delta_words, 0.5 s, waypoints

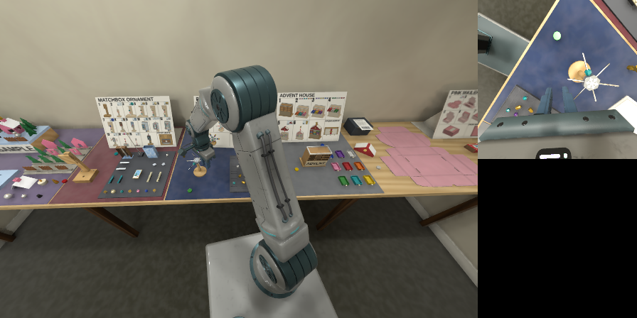R -157 589 489, -1 100 1, -71 -1 70, 20. Base. Camera 712, 0 75 66, 100 0 0

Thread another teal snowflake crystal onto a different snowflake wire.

R right 112 down 54 near 32 cw 35 B500500500
